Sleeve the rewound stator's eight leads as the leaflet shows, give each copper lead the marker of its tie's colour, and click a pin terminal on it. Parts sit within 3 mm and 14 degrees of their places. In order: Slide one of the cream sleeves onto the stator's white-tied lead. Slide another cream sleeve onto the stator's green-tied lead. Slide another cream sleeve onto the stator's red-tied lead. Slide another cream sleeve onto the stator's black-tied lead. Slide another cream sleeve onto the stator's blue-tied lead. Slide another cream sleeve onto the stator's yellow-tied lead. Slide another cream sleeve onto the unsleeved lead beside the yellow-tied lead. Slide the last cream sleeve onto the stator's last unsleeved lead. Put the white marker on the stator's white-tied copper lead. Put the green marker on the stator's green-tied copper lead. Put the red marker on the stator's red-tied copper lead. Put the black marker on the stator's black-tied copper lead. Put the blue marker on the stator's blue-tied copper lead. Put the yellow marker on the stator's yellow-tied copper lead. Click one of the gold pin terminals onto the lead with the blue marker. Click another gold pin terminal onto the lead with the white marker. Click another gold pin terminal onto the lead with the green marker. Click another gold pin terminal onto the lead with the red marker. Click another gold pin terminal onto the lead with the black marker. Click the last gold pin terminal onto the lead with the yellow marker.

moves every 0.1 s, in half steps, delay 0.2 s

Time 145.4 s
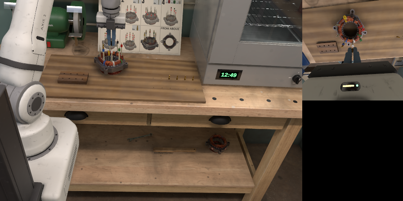C539 R471653524498600502600501504005e442543452

R500510500
R500510500
R500510500
R500510500
R500510500
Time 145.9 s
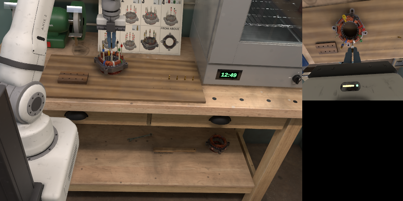C539 R471656524498600502600501504005e442543453

R500510500
R499510498
R499508498
R500508500
hold
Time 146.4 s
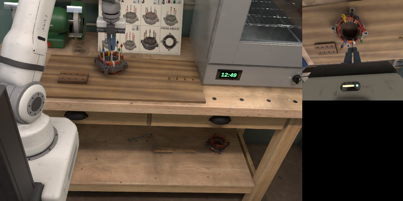C539 R471658524499600502600501504005e442544454

hold
hold
R500500500
R500498500
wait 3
R500500500
hold
hold
R500500500500500500514
R500500500500500500510
hold
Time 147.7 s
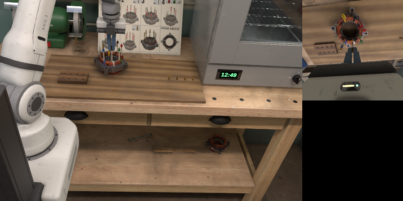C539 R471658524498600502600501504005e443544454

hold
R500498500
R500486500
R502472499
R508454497
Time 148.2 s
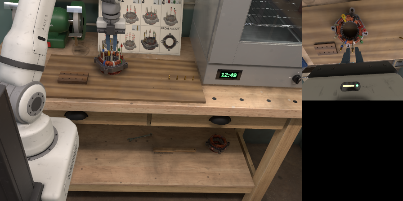C539 R471658524498600502600501504015e442544454

R521444499
R548452500
R575476499
R596502498
R603518498
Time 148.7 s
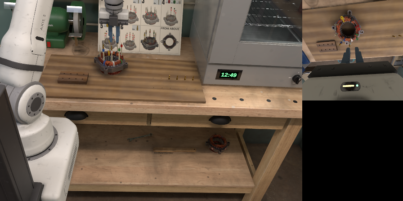C539 R475647524499600502600501504015e443542450

R603530498
R603538498
R600546498
R599550499
R596554498
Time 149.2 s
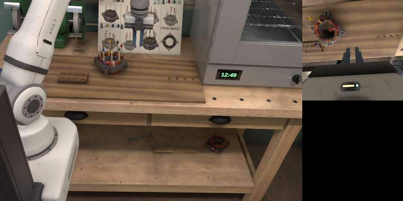C539 R500652523498600502600502504015e456549454

R593558498
R587564499
R580568499
R564570500
R547566499
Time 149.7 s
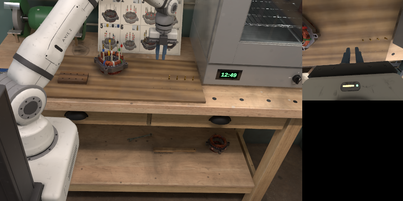C539 R526668523498600502600502504015e474566461

R523550499
R507532500
R500516500
R499508498
hold
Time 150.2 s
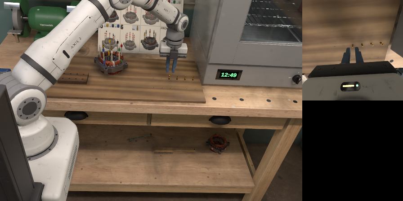C539 R535681522498600502600502504015e480574464

hold
hold
R500500500
R500508500
R500516500
R500526500
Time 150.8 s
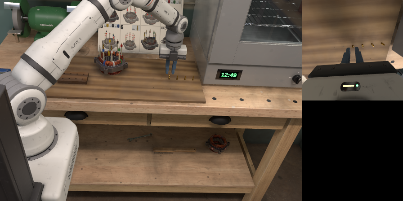C539 R535682522498600502600501504015e480574464

R500530500
R500528500
R500522500500500500485
hold
hold
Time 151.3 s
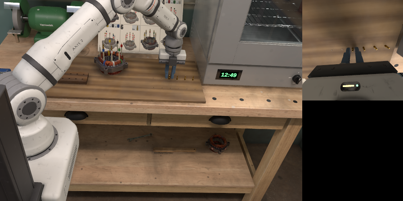C539 R535688522498600502600502504015e481577466

hold
R500500500
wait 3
R500492500
R500482500
R487464501
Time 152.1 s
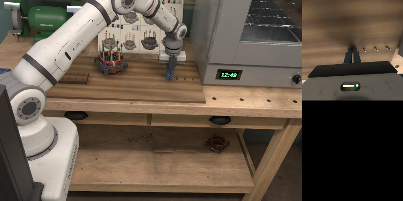C539 R535689522498600502600502504005e481578466

R466448503
R442436506
R426434507
R418438509
R412440511
